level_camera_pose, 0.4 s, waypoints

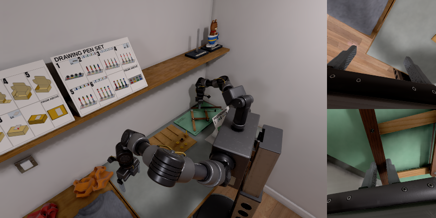R 318 1119 1528, 1 100 0, -1 0 -100, 22. L -197 840 546, 0 100 0, 49 0 87, 110. Base. Camera 1201, -2 59 80, 100 4 0
R580780632501600500499500400022 L451710386500600500549500587110 B500500500

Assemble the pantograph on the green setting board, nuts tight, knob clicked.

R579781632501600500499500400000
